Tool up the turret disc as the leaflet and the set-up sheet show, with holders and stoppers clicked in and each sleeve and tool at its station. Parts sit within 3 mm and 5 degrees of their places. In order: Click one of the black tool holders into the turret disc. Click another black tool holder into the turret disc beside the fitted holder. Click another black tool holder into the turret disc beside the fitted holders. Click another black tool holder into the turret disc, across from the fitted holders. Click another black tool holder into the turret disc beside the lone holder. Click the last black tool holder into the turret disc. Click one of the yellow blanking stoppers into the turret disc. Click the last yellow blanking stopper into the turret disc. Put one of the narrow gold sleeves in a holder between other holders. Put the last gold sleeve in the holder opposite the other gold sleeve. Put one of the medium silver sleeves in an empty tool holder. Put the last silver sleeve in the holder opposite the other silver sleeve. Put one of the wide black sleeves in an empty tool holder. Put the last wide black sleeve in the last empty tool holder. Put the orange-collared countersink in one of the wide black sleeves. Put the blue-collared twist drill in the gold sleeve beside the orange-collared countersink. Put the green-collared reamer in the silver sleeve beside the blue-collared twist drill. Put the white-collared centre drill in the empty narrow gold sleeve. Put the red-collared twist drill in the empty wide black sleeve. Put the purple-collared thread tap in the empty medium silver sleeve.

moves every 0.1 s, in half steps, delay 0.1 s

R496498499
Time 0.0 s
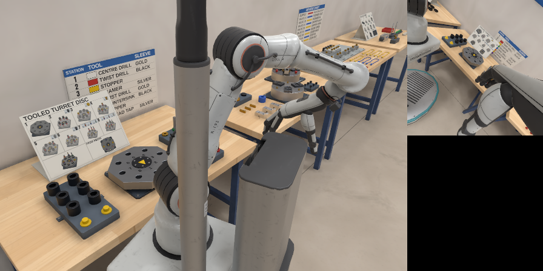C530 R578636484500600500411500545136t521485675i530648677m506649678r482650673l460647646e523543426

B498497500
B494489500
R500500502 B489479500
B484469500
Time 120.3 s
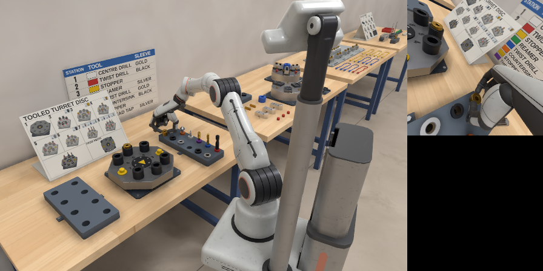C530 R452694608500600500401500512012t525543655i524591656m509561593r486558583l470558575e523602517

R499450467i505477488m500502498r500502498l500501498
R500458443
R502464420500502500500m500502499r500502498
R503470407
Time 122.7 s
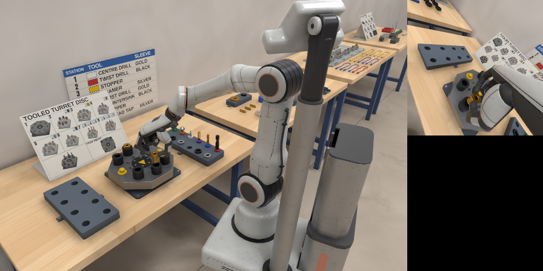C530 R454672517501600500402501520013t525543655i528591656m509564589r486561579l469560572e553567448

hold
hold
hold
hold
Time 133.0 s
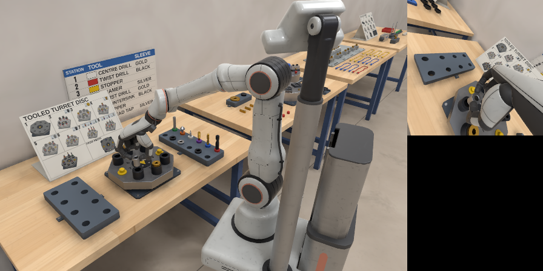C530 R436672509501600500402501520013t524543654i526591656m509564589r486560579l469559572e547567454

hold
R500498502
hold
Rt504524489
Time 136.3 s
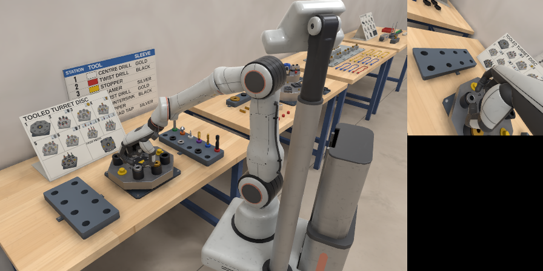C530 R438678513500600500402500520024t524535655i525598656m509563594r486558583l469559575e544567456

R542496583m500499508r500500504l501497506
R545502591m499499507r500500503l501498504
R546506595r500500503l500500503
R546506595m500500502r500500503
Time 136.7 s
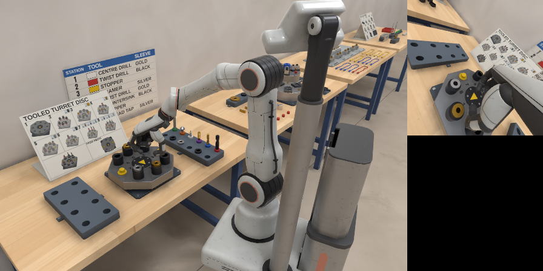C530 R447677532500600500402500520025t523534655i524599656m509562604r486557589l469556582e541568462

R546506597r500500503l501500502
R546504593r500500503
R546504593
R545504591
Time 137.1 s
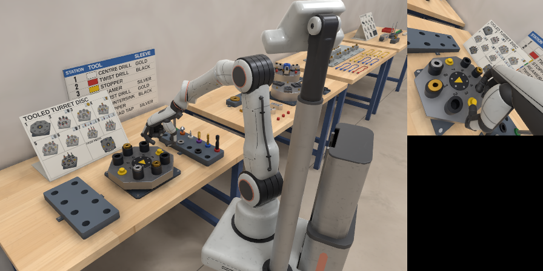C530 R457679553500600499402500520025t523534655i524599656m509562605r486557593l470556585e537570474

R546504595
R546504593
R543506587
R542510583
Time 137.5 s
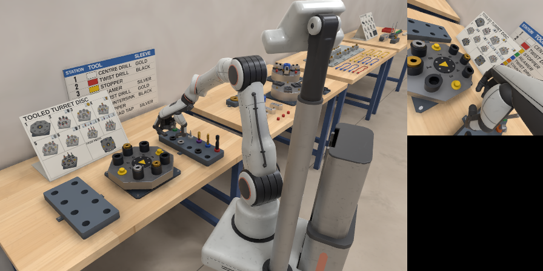C530 R467680574500600499402500520025t523534655i524599656m509562605r486557594l470556585e536575487

R534514566
R525518550
R514518528
R506516511
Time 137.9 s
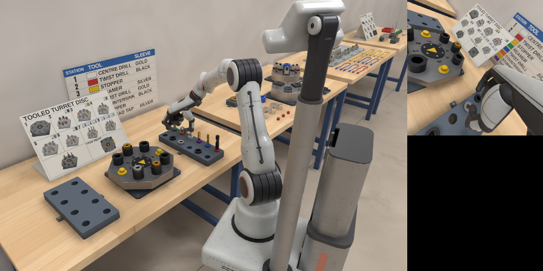C530 R474684588500600499402500520025t523534655i524599656m509562605r486557594l470556585e536580497

hold
hold
R501498496
hold
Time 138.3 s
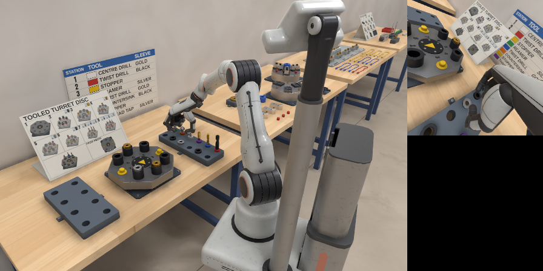C530 R474685589500600500402500520025t523534655i524599656m509562605r486557594l470556585e536580497

hold
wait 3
R499496496
hold
hold
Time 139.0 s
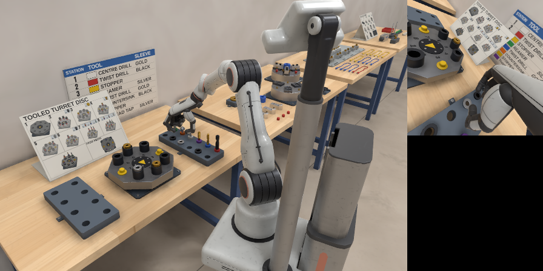C530 R474685589500600500402500520025t523534655i524599656m509562605r486557594l470556585e536580497

hold
R502516498
R500534498
R500544498
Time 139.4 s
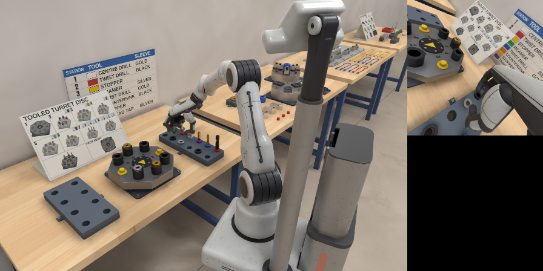C530 R474689589500600500402500520025t523534655i524599656m509562605r486557594l470556585e535581498

R501542496
R501542496
R502538498
R502530500
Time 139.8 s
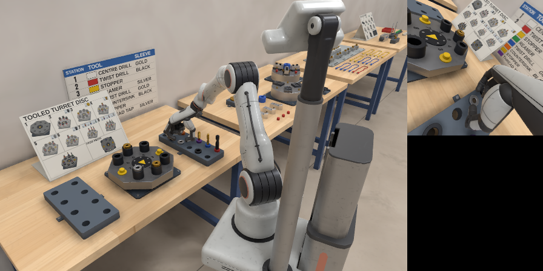C530 R474698588500600500402501520025t523534655i524599656m509562605r486557594l470556585e534584501

R502520498
R502508498
Ri499501501
R502506498i499501502
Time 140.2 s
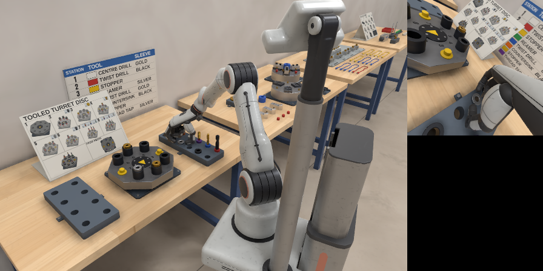C530 R474701589500600500402500521025t523534655i524598655m509562605r486557594l470556585e534584502

hold
Rt501504500i500499502
Rt501510500i500494501
Rt501513500i501489501
Rt500506500i500493501
Rt500504497i500496498m500500498r500500498l500500498
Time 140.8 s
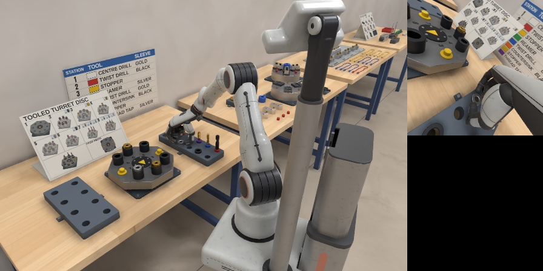C530 R474701589500600500402500521013t524542655i525592656m509562605r486557594l470556585e534584502

Rt501514493i502488493m500499495r500500496l500500496
Rt503522489i504481489r500500496l501500496
Rt502521491i503481491m500500495r500500496l501501496
R501502496t503525490i504477490m500500495r500500496l501501496
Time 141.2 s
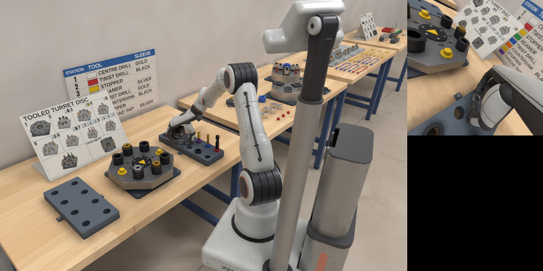C530 R474701589500600500402500521013t524542654i525592654m509561600r486557590l470556581e534584503

R501494496r500501496
R501484496t503525489m500500496r500501496l500501497
R502470498m500500496r499501496l500501497
R500456498
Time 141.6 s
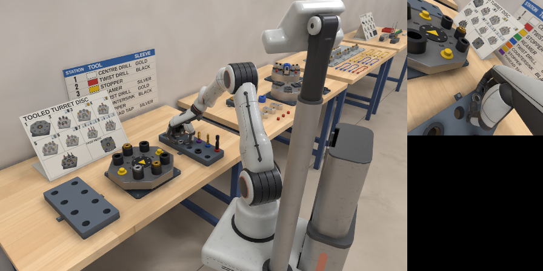C530 R474699588500600500402500520012t525543655i524592656m509561595r486558584l470557576e534583501

R497448496i505477488m500501496r499501497l500501497
R491442494
R474442481
R454446465m500502498r500502498l500501499
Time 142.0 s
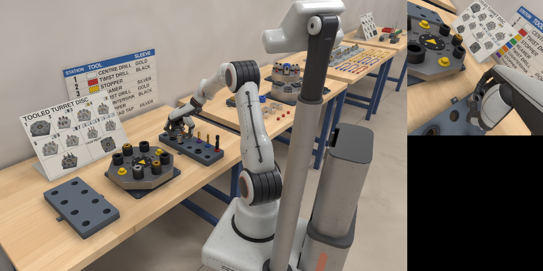C530 R472688588500600500402500521012t524543655i527591656m509562590r486559581l469559573e535580496

R433450451
R423454444
R418460439
R416462438
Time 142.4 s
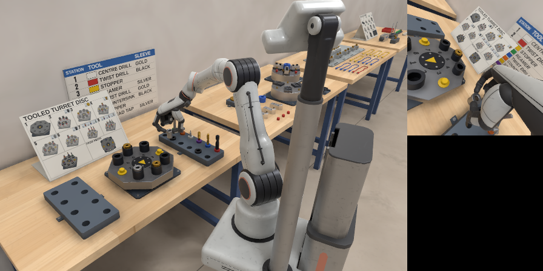C530 R457678577501600500402500521013t524543655i528591656m509564589r486560580l469560572e532576487

R420464441
R426466446
R437478454
R449492461
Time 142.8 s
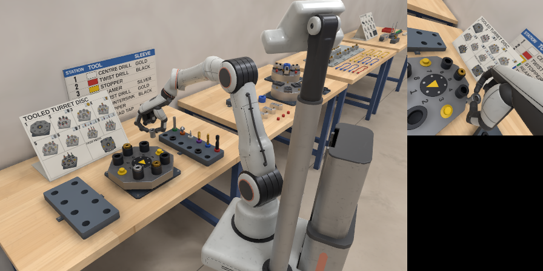C530 R440671564501600500402501521013t524543655i528591656m509564589r486560580l469560572e528575482

R468504476
R487508488
R497506496
Rt504524488r500501499
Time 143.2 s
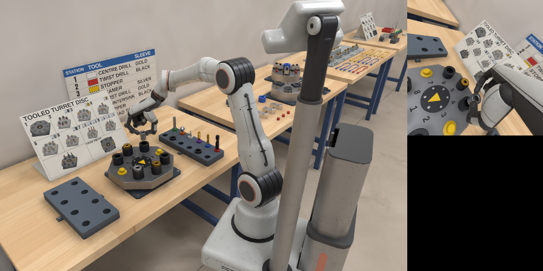C530 R434672560501600500402501521013t524543655i528591656m509564589r486560580l469560572e527575481

hold
R504498499
hold
hold
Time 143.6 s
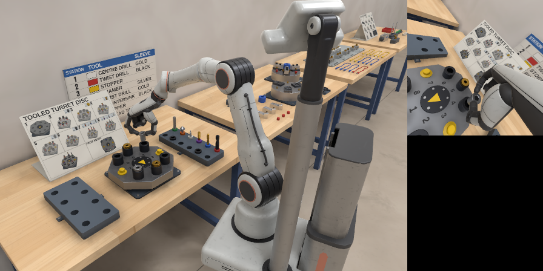C530 R434672560500600500402500520013t525543655i528591656m509564589r486561579l469560572e527575481

R502498498
hold
R502500498
R502508500t504524488
R504520501
R504526499
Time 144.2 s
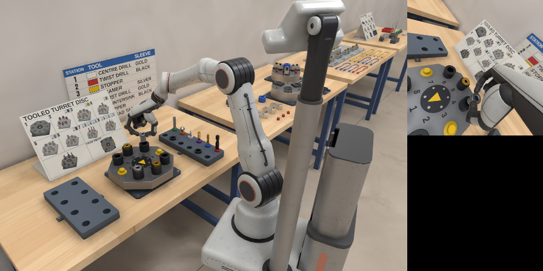C530 R434675560500600500402500520013t526543655i528591656m509564589r486561579l469560572e526575482

R502522500
R502510500
hold
R502500498
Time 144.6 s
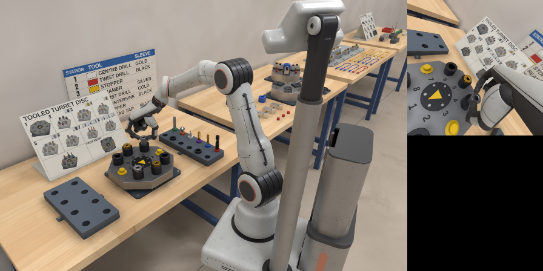C530 R434678560500600500402500520013t526543655i528591656m509564589r486561579l469560572e526576483

hold
hold
R502506498
R502514498
R502522498t504524489i501477487
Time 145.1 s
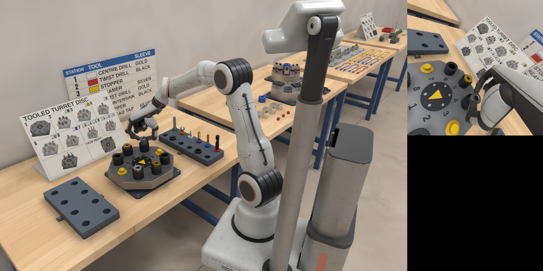C530 R434680560500600500402500520013t526543655i528591656m509564589r486561579l469560572e525576484

R502524498
R502514498
hold
R502500498
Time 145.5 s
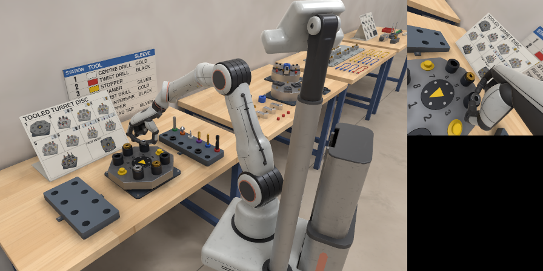C530 R434684560500600500402500520013t528542655i525591655m509564589r486561579l469560572e525577484

hold
Rt500519492i503483492
Rt500507498i501494498
R502498498t500499500i500501500
R502496500t500498500
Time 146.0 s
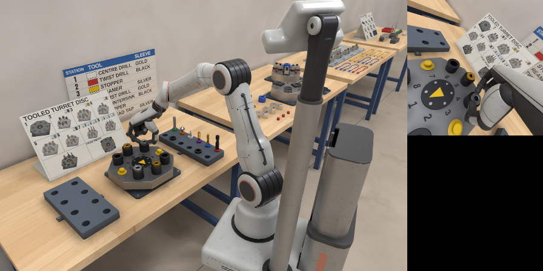C530 R434684560500600500402500520014t528542655i525591656m509564589r486561579l469560572e525577484

Rt500497500i500502500
R502492500t500497500i500502500
R502484502t499494500i499506500m500499503r500499502l500499502
R508474509t497494500i499506500m500499508l500500504
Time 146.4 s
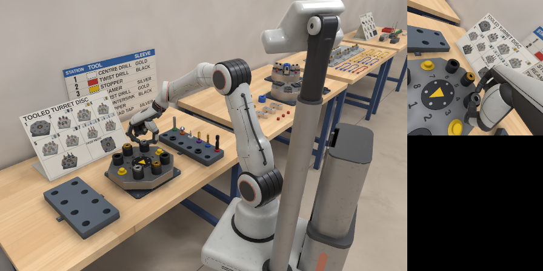C530 R434683560500600500402500520019t528539655i524594656m509564589r486561579l469560572e525577484

R516468519t496496500m500499508r500497509l501498504
R530474537m500500509r500498506l501497508
R543486550m500499508r500496506l501498505
R552498565m500499507r500498505l500500504
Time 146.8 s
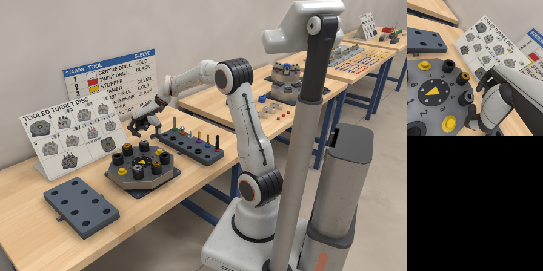C530 R438677567500600500402500520026t524534655i524599656m509563599r486558587l469556580e527577486

R558504574t499500500l501500502
R561508577l501500502
R561508577m500500501r500501502
R558510572r500501502l500499502
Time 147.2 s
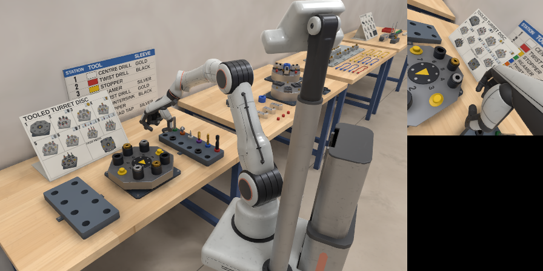C530 R451679583500600500402500520025t523534655i524599656m509562605r486556592l470556583e529581496

R552512565
R543518552
R532520538
R519518521
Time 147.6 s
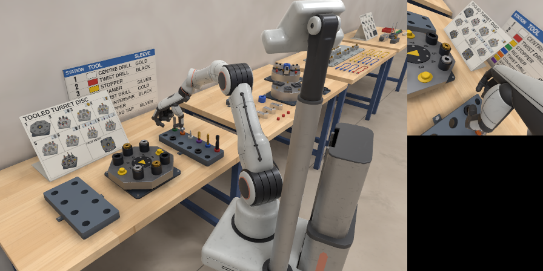C530 R461682597500600499402500520025t523534655i524599656m509562605r486557593l469555584e530587505

R507514507
hold
hold
hold
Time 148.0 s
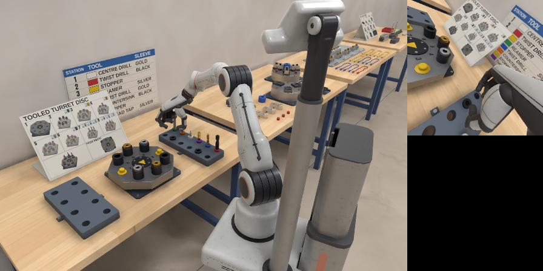C530 R463685599500600500402500520025t523534655i524599656m509562605r486557593l469555584e530588506

hold
hold
R502516498
R502534498
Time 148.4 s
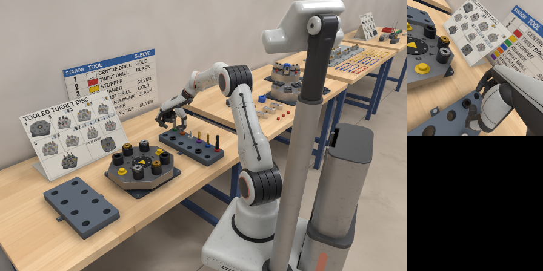C530 R463686599500600500402500520025t523534655i524599656m509562605r486557593l469555584e530588506

R502544498
R500542498
R502542498
R502538498
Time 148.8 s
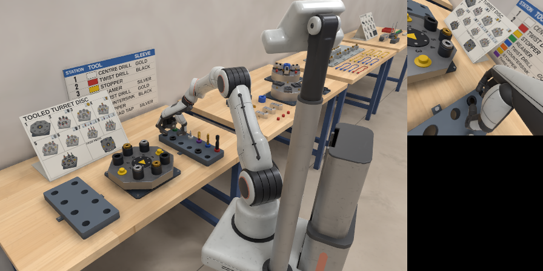C530 R463696599500600500402500520025t523534655i524599656m509562605r486557593l469555584e529591509

R502530498
R502520498
R502508498
Ri500501502
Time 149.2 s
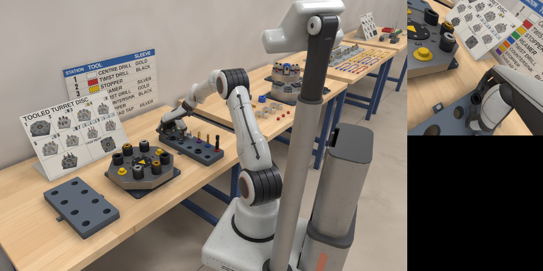C530 R463701599500600500402500521025t523534655i524599655m509562605r486557593l469555584e528592510

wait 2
Rt501507500i500496501
Rt501512500i501491501
Rt501512500i501489501
Rt500501499i500499500
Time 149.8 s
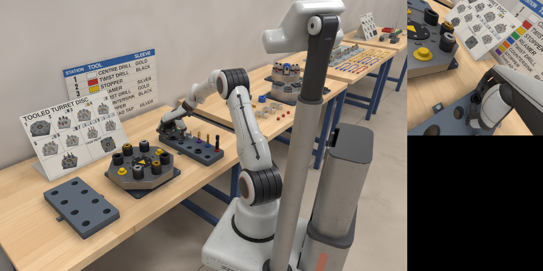C530 R463701599500600500402500521014t524541655i525593656m509562605r486557593l469555584e529592510

Rt501509495i502491496m500500496r500501497l501501497
Rt502518490i503483490m500499495r500500496l501501496
Rt502521490i503480490r500500496
Rt503524490i504477490m500500495r500500496l501501496
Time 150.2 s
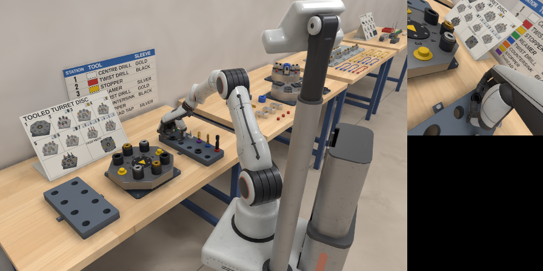C530 R463701599500600500402500521013t524542653i525592654m509561601r486557590l470556581e529592510

R502498498m500500495r500500496
R502490498m500500496r500501496l501501497
R502478498m500500496r499501496l500501497
R502460498i504477488m500500496r499501496l500501497
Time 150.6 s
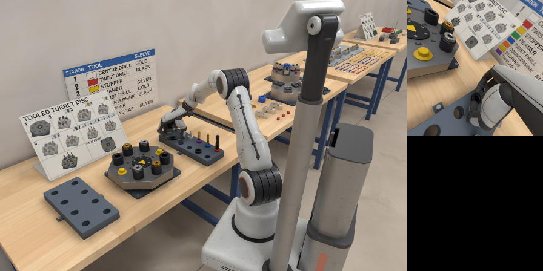C530 R463700599500600500402500521012t525542654i525591656m509561596r486557585l470558577e529591510

R499448496
R499444496t502525488m500501497r500501497l500501497
R491438488
R478430472
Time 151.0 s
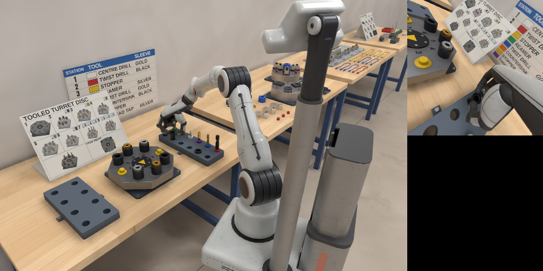C530 R463689598500600500402500521013t525542655i525591656m509562591r486558581l469559574e530588505

R461432451500502500500m500502498r499502499l500500499
R447440433
R438452419500502500500
R434464418500504500500r500502499
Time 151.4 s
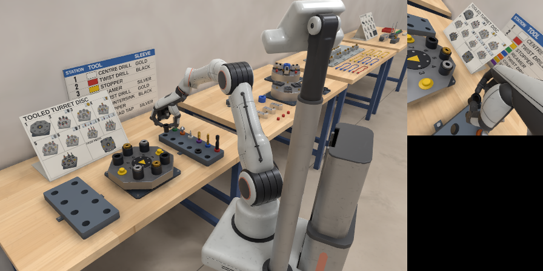C530 R453676587500600500402500522014t524542655i525591656m509564589r485560580l469559572e529580494

R434470416
R433474414498502500500
R431474412498502500500
R434476416500502500500
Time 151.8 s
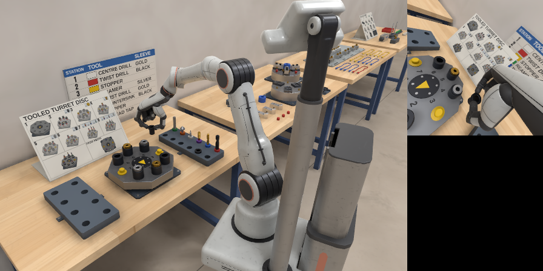C530 R438670568500600500403500524014t524542655i525591656m509564589r486561579l469559572e527575483

R434476418500502500500
R431476414500504500500
R434476418
R439478421500502502500
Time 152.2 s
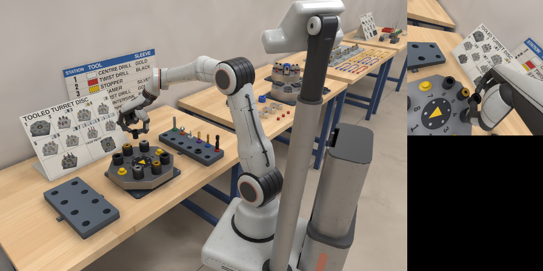C530 R423666550501600500404501527014t524542655i525591656m509564589r486561579l469559572e525573475

R442484428
R455496442498502502500
R469506459
R485512477
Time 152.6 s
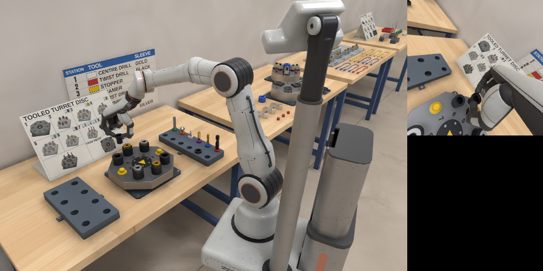C530 R411664535500600500404500529014t524542655i525591656m509564589r486561579l469559572e523573471

R496510491
hold
R502498500
hold
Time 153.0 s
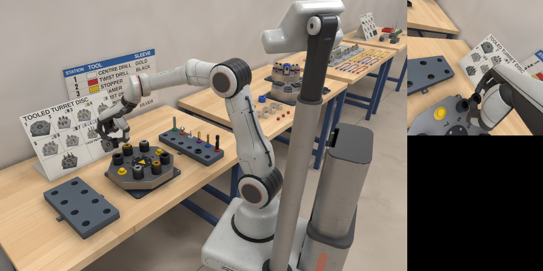C530 R409666533500600500404500528014t524542655i525591656m509564589r486561579l469559572e523573471

hold
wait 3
R502498502
hold
hold
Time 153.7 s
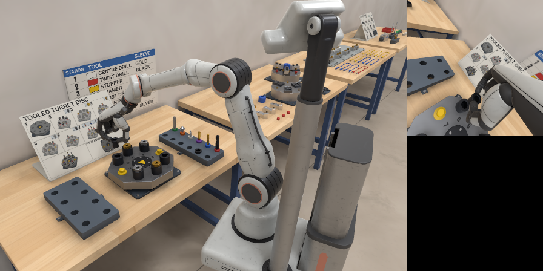C530 R409666534500600500404500528014t524542655i525591656m509564589r486561579l469559572e523573471

hold
R504520499
R504542497
R504546497
R504536499
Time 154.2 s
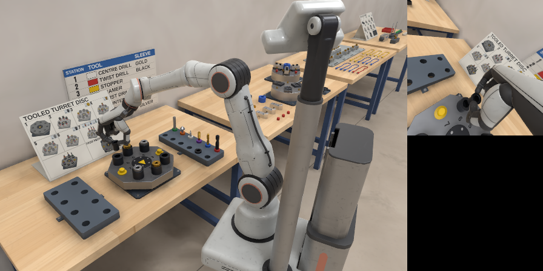C530 R410672533500600500404500528014t524542655i525591656m509564589r486561579l469559572e521574472

R504530499
R504524499
R502514500
hold
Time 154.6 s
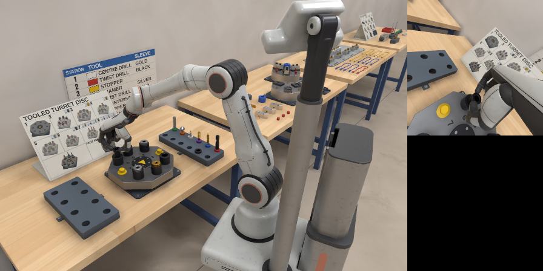C530 R410678533500600500404500528014t524543654i525591656m509564589r486561579l469559572e520575473

hold
hold
R502504500
R502514500
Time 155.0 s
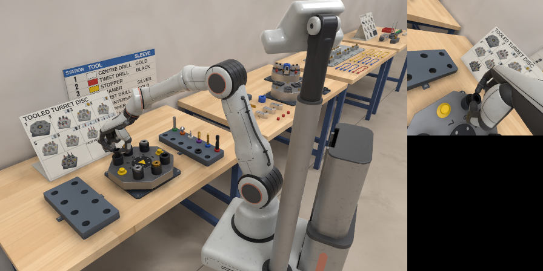C530 R410679533500600500404500528014t524542654i525591656m509564589r486561579l469559572e520575473

R502524500
R502526500
R504516499
hold
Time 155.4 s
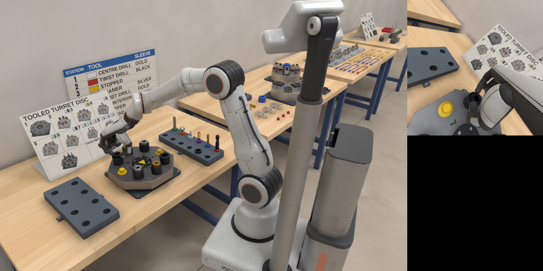C530 R410684533500600500404500528014t524542654i525591656m509564589r486561579l469559572e518575474

hold
Rt501518492i503482491
R502498500t500506498i501493498
Rt500499500i500501500
R504496499t500499500
R504490499t500498500i500502500
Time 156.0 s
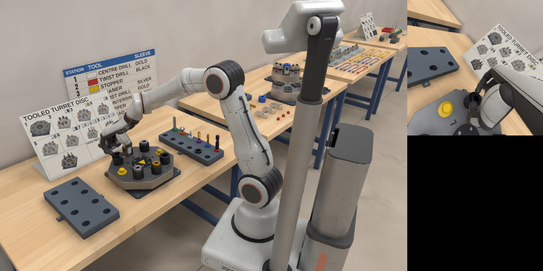C530 R410684533500600500404500528015t525541655i525592656m509564589r486561579l469559572e519575474

R504482501t500498500i500502500
R516472507t499494500i499506500m500499502r500499502l500499502
R533468514t499494500m500499508
R560474522m500499508r500497508l501497507
